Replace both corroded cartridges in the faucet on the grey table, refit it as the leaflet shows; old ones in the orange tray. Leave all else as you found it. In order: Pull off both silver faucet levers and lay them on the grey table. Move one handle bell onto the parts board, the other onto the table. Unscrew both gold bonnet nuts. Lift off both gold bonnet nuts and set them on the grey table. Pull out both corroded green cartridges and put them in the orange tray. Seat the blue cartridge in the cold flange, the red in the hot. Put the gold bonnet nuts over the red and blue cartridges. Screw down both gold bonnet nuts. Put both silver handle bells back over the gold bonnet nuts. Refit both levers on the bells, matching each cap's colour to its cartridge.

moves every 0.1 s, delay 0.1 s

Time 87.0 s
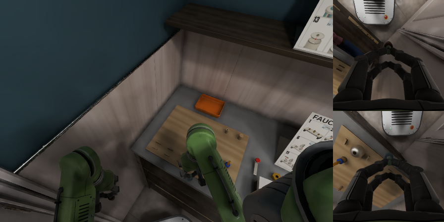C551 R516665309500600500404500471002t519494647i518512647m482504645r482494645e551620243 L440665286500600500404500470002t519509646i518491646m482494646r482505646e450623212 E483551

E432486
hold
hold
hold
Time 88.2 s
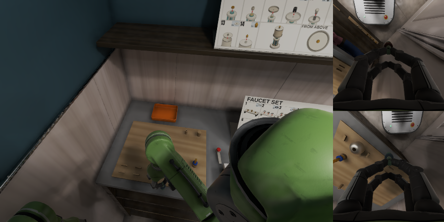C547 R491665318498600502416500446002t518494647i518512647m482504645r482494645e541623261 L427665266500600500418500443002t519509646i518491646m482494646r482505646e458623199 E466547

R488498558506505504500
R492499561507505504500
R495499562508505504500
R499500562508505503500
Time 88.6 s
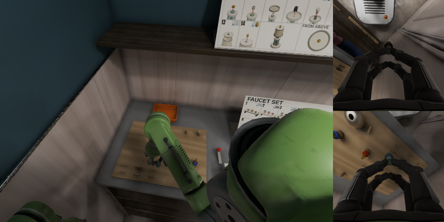C547 R486665343493599511412499452002t518494647i518512647m482504645r482494645e530627275 L427665266500600500418500443002t519509646i518491646m482494646r482505646e459623198 E466547

R502500562508505503500
R504500562508505504500
R507501562508506504500
R508502562509506503500
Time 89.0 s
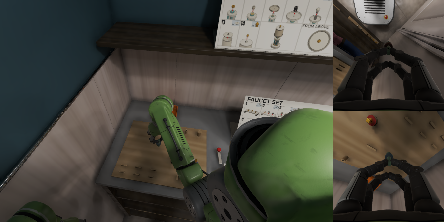C547 R487666370490597520409499459002t518494647i518512647m482504645r482494645e523629291 L427665266500600500418500443002t519509646i518491646m482494646r482505646e459623198 E466547

R509503561509505503500
R510503560509505503500
R512504560509506502500
R512504560509506502500
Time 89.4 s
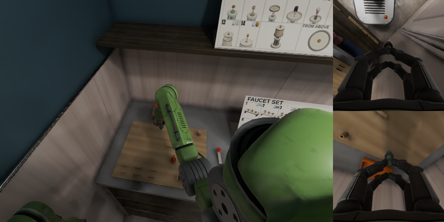C547 R491668397488594531406499466002t518494647i518512647m482504645r482494645e521628306 L427665266500600500418500443002t519509646i518491646m482494646r482505646e459623198 E466547

R511506560509505502500
R511507560509505502500
R509509558509505502500
R506510553509505502500
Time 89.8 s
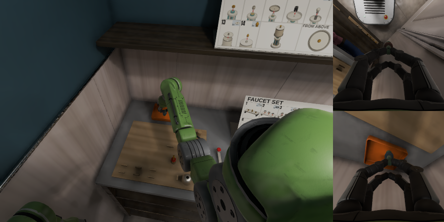C547 R495671420488591540404499472002t518494647i518512647m482504645r482494645e520624318 L427665265500600500418500443002t519509646i518491646m482494646r482505646e459623198 E466547

R503509540507504501500
R500506526505503501500
R499503512
hold
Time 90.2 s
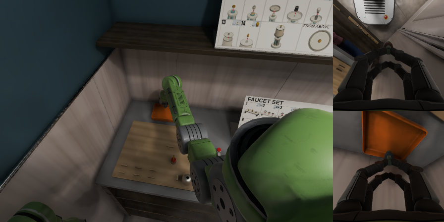C547 R496674436488587547403499477002t518494647i518512647m482504645r482494645e519618330 L427665265500600500418500443002t519509646i518491646m482494646r482505646e459623197 E466547

hold
R500498499502500500500
hold
hold
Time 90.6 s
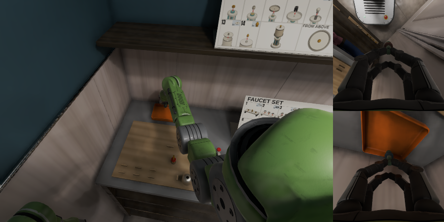C547 R496674437488586549403500477002t518494647i518512647m482504645r482494645e519619330 L427665265500600500418500443002t519509646i518491646m482494646r482505646e459623198 E466547

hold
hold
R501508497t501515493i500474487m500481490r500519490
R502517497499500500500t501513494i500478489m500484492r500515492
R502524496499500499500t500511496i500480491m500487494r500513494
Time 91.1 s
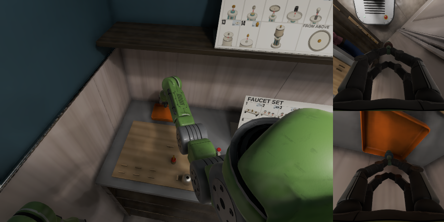C547 R496677436488586549403500477002t518493647i518512647m482504645r482494645e519619330 L427665265500600500418500443002t519509646i518491646m482494646r482505646e459623198 E466547

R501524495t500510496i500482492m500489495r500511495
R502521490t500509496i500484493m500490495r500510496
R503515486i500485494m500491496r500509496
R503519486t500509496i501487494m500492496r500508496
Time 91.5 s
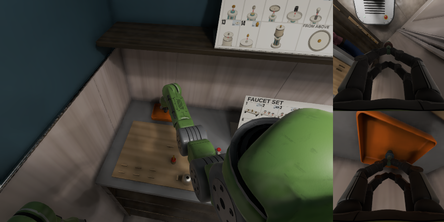C547 R497685435489587549403500477002t518492648i518511646m482505646r482494646e520621329 L427665265500600500418500443002t519509646i518491646m482494646r482505646e459623198 E466547

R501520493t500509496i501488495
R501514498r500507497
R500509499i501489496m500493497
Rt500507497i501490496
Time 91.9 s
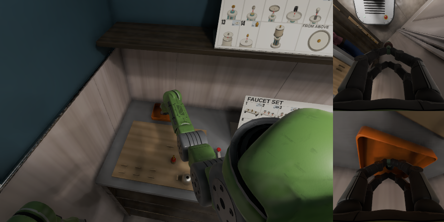C547 R497693431489587548403500477000t518493647i518510646m482505646r482493646e520625327 L427665265500600500418500443002t519509646i518491646m482494646r482505646e458623198 E466547

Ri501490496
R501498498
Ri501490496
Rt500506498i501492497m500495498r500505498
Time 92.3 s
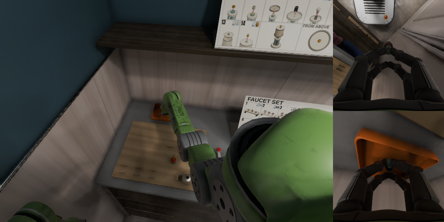C547 R497694431489587548403500477003t518492648i518511646m482505646r482493646e520625327 L427665265500600500418500443002t519509646i518491646m482494646r482505646e459623198 E466547

R500500499500499500500t500502499i500497499m500498499r500502499
Rt500500499i500501500m500501500r500499500
Rt500499500m500501500r500499500
R500498499500501500500t500499500i500501500m500502500r500498500
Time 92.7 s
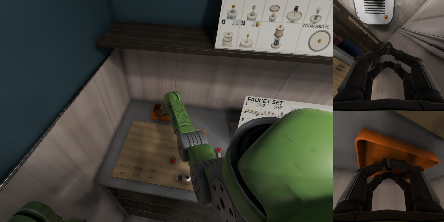C547 R497694431489587548403500476005t518491648i518512647m482506646r482492646e520625327 L427665265500600500418500443002t519509646i518491646m482494646r482505646e459623198 E466547

Rt500498500i500502500m500502500r500498500
R500498499500499500500t500493499i500505500m500506500r500494500 Li500523488
R500499499500499500500t500489499i500510500m500512500r500489500
R500497499500501500500m500511500
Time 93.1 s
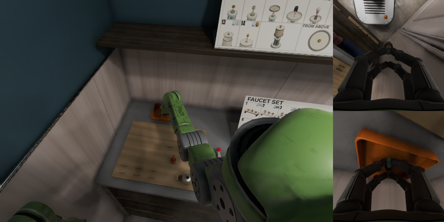C547 R497694431488587548403500476014t518486647i518516647m482510646r482488646e520625327 L427665265500600500418500443002t519509646i518490646m482494646r482505646e459623198 E466547

R500489498t500496500i500504500r500494501
R500478497500500500500t500499500i500499500
R498465492498498500500
R495455483496497499500i500499500r500499500
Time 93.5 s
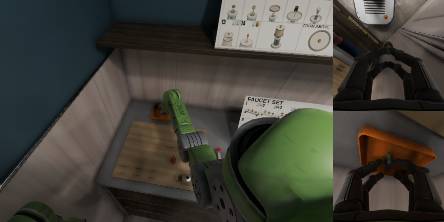C547 R497689431489587548403500477026t518479647i518522647m482519646r482480647e520625325 L427665265500600500418500443002t519509646i518490646m482494646r482505646e459623197 E466547

R491457468494496498500
R488466453493495498500
R486475444492495498500
R486481441492494498500e499508469
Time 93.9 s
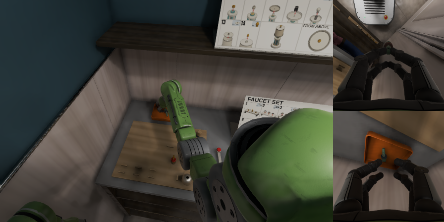C547 R494673418488590542404500472025t518479647i518520647m482520646r482479647e520625318 L427665265500600500418500443002t519509646i518490646m482494646r482505646e458623198 E466547

R486486440492494498500e500508468
R488490439492495498500e501507470
R489493438491495497500e502504469
R490495438491494497500
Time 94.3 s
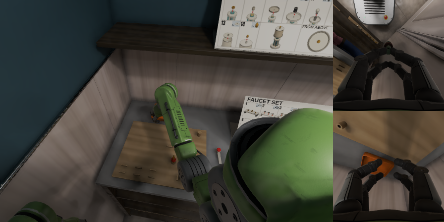C547 R489667393488594532406500465025t518479647i518520647m482520646r482479647e521630303 L427666265500600500418500443002t519509646i518490646m482494646r482505646e459623198 E466547

R491496438492494497500
R493498437492495497500
R494498436492495497500
R496499437492494497500
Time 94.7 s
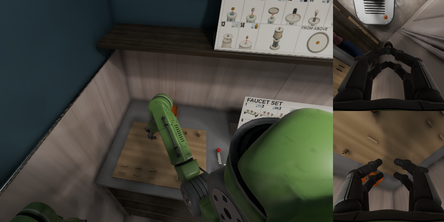C547 R485666363491598520410501457025t518479647i518520647m482520646r482479647e525631284 L427667266500600500418500443002t519509646i518490646m482494646r482505646e459624198 E466547

R499501437492494497500
R502502436491495496500
R506503437491495496500
R510503439492495496500
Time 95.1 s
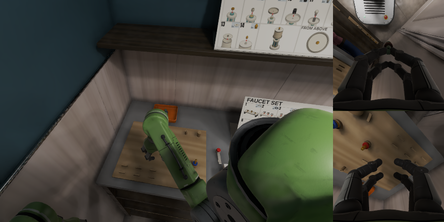C547 R485666340494599511413501451025t518479647i518520647m482520646r482479647e531629273 L427667266500600500418500443002t519509646i518490646m482494646r482505646e459624198 E466547

R514504444493495497500
R516504452494495497500
R513503468495497498500
R508502482496498498500e508499493
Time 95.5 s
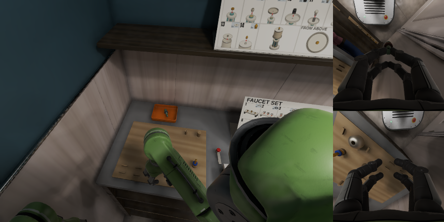C547 R491667316499600503417501445025t518479647i518520647m482520646r482479647e542624261 L427667266500600500418500443002t519509646i518490646m482494646r482505646e458624198 E466547

R504502492
hold
R500500500
hold
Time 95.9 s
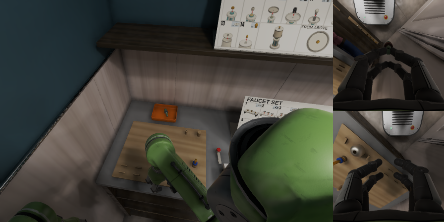C547 R493667311500600500418500443025t518479647i518520647m482520646r482479647e545624258 L427666266500600500418500443002t519509646i518490646m482494646r482505646e458624198 E466547

hold
hold
R500500500
R500501500
hold
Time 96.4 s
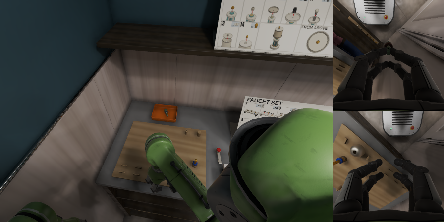C547 R493667312501600500418500443025t518479647i518520647m482520646r482479647e544624259 L427666266500600500418500443002t519509646i518490646m482494646r482505646e458624198 E466547

R500500500
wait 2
B500500498
B501501491
B502501481
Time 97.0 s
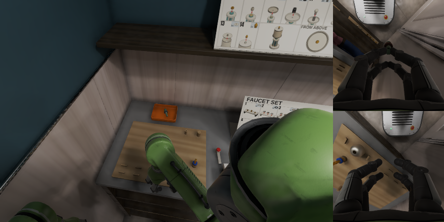C547 R493667312501600500418500443025t518479647i518520647m482520646r482479647e544624259 L427666266500600500418500443002t519509646i518490646m482494646r482505646e458624198 E466547

B502502470
B502503460
B503503451
B504503443
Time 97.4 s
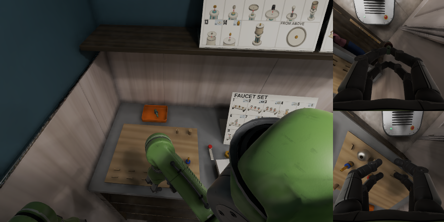C547 R493667312501600500418500443025t518479647i518520647m482520646r482479647e544624259 L427666266500600500418500443002t519509646i518490646m482494646r482505646e458624198 E466547

B505504436
B505505430
B505505425
B505505421
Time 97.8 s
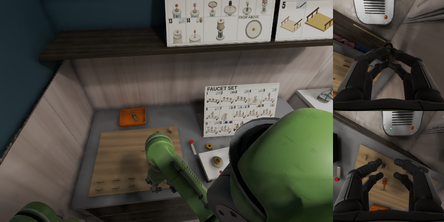C547 R493667312500600499418500443025t518479647i518520647m482520646r482479647e544624260 L427666266500600500418500443002t519509646i518490646m482494646r482505646e460624197 E466547

B506505419
B506505419
B506505420
B505505422
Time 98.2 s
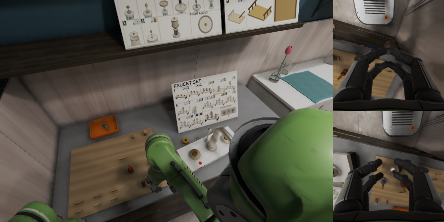C547 R493667312500600500418500443025t518479647i518520647m482520646r482479647e544624260 L427666266500600500418500443002t519509646i518490646m482494646r482505646e460624197 E466547

B505505425
B505505429
B505504435
B504504442
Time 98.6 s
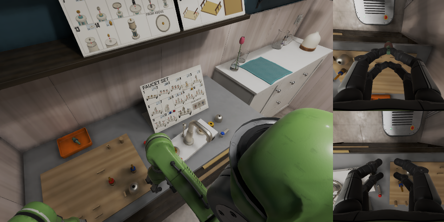C547 R493667312500600500418500443025t518479647i518520647m482520646r482479647e544624259 L427666266500600500418500443002t519509646i518490646m482494646r482505646e458624199 E466547

B503503450
B503503459
B503502468
B502501478
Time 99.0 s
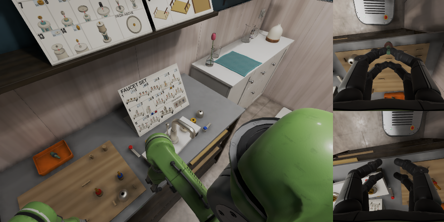C547 R493667312500600499418500443025t518479647i518520647m482520646r482479647e544624259 L427666266500600500418500443002t519509646i518490646m482494646r482504646e459624198 E466547

B500501489
hold
hold
hold
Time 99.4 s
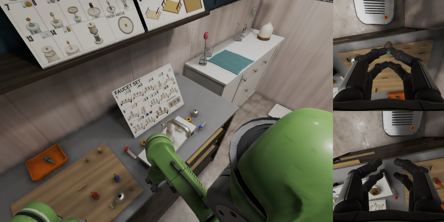C547 R493667312500600499418500443025t518479647i518520647m482520646r482479647e544624258 L427666266500600500418500443002t519509646i518490646m482494646r482505646e458624198 E466547

hold
hold
E503500
E520501
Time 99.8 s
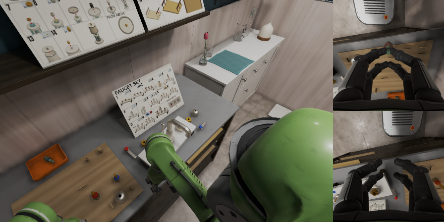C547 R493667312501600500418500443025t518479647i518520647m482520646r482479647e544624259 L427666266500600500418500443002t519509646i518490646m482494646r482505646e458624198 E466547

E549502
E584503
E613504
E632504
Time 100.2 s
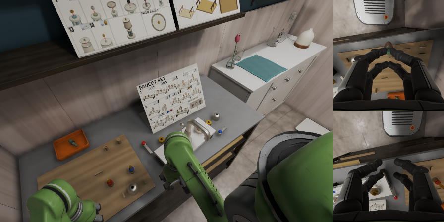C548 R510667311500600499407500463025t518479647i518520647m482520646r482479647e549624248 L436666281500600500407500463002t519509646i518490646m482494646r482505646e452623208 E479548

E635504
E624504
E597503
E561502
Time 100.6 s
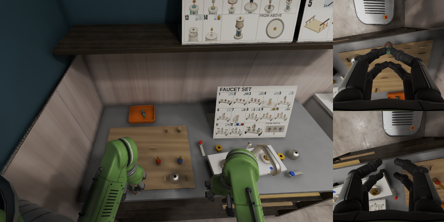C549 R549667293500600499402500518025t518479647i518520647m482520646r482479647e549623219 L471666307500600500402500518002t519509646i518490646m482494646r482505646e445623237 E511549

hold
hold
hold
hold
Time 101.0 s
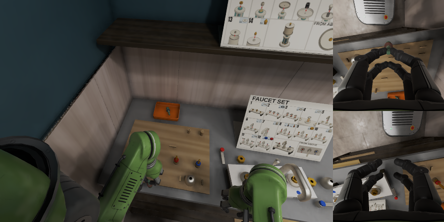C549 R558666284500600499405500533025t518479647i518520647m482520646r482479647e546623211 L482666310500600500406500533002t519509646i518490646m482494646r482505646e446623245 E520549

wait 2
R497500509500499500500 L501500509501500500500
R492500520500498500500 L502500521503500499500
R487500537500497500500 L503499539505499498500
R483501550500496500500 L504500552506499498500
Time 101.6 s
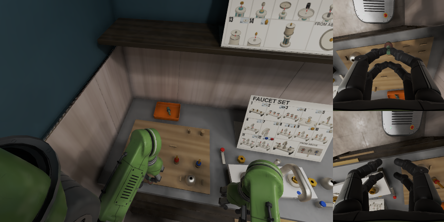C549 R556667290500600499405500531025t518479647i518520647m482520646r482479647e548623220 L483666317501600503406500533002t519509646i518490646m482494646r482504646e450625251 E520549

R480502557501496500500 L505501560507499497500
R478503560501495500500 L505501562508499497500
R478504559501495500500 L504500562509498497500
R478505558502495501500 L504500561509498497500
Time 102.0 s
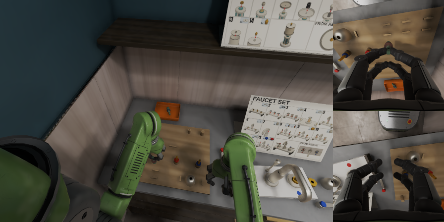C549 R547668314501600498403501524025t518479647i518520647m482520646r482479647e548623243 L484666342504599512405500531002t519509646i518490646m482494646r482505646e457629267 E520549

R479507555502496501500e494503552 L505500560509499497500e507504522
R481510550502496500500 L505500560509499497500
R487514535502496500500 L505501561509498498500
R493515519 L505501562509498498500
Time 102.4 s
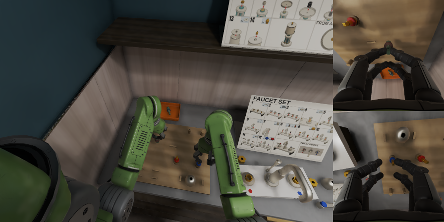C549 R539671334501600498402501519025t518479647i518520647m482520646r482479647e546623260 L486667365507597522404500529002t519509646i518490646m482494646r482505646e461628280 E520549

R498511506 L506502560510499497500
R500505500 L506502559510499497500
L505503559510499497500
L505504560510499497500
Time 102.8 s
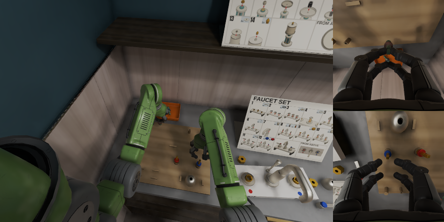C549 R537676340500600500401500517025t518479647i518520647m482520646r482479647e545624263 L488668395510593535404500527002t519509646i518490646m482494646r482505646e465626302 E520549

L506507558509499497500
L505509553509498498500
L504510539507499498500
L503510524505499499500
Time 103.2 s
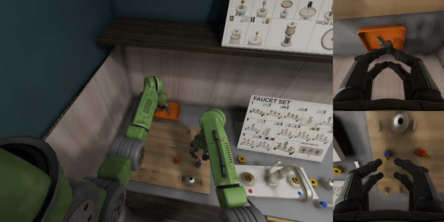C549 R537676339500600500401500517025t518479647i518520647m482520646r482479647e545624263 L490671417512589544403500526002t519509646i518490646m482494646r482505646e467621314 E520549

L502506510504499499500
L501502501
hold
hold
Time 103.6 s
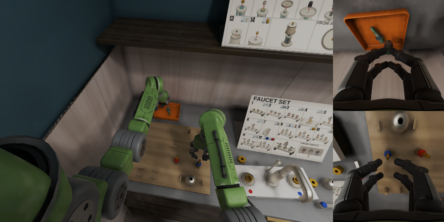C549 R537676339500600500401500517025t518479647i518520647m482520646r482479647e545624263 L490675424512587548403500525002t519509646i518490646m482494646r482505646e467620318 E520549

hold
hold
hold
L501498498
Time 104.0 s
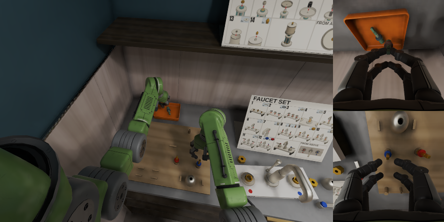C549 R537676339500600500401500517025t518479647i518520647m482520646r482479647e545624263 L490675424513587548403500525002t519509646i518490646m482494646r482505646e467620318 E520549

R501498498 L502497498
hold
hold
hold
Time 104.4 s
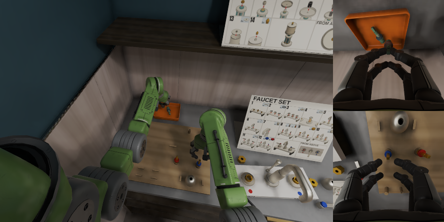C549 R537675339500600500401500517025t518479647i518520647m482520646r482479647e545624263 L491674424513587548403500525002t519509646i518490646m482494646r482505646e467620318 E520549

R501508500 L500508500t500485493i501521490m500520490r500480489
R502517500 L500517502500501500500t500488494i501517492m500516492r500483491
R501521500 L500523501t499490495i501514494m500514493r500486493
R501518499 L500524498t499491496i501513495m500512494r500488494
